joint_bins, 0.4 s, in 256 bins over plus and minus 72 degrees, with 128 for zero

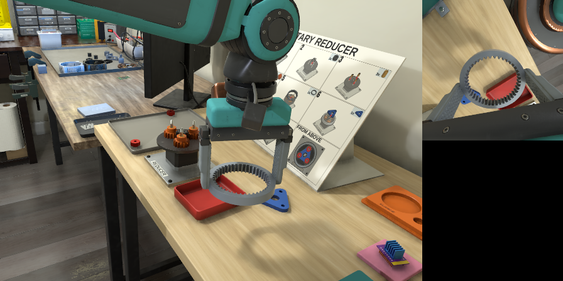R joints -3 -15 119 -1 76 -74, 500 20 111, 0 -1 -100, -97 23 0, 102. Camera 255 -378 394, 39 81 -43, 91 -41 5

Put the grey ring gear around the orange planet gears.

109 130 123 128 131 146 214
